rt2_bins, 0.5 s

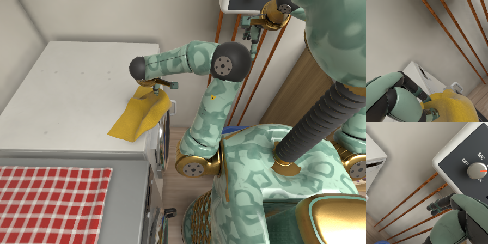R 395 18 1091, 0 0 -100, 100 0 0, 81, tips 13 -10 103, 18 89 104, 3 90 105. L 335 300 956, 0 0 -100, -100 0 0, 0, tips 12 -30 104, 14 -43 105, 5 -38 53. Camera -115 217 1439, 56 -1 -83, 1 -100 2

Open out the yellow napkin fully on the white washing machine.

0 128 128 128 128 128 128 0 128 128 128 128 128 128 128 128 128 131 115 123 120 127 128 255 128 128 128 128 128 128 128 128 128
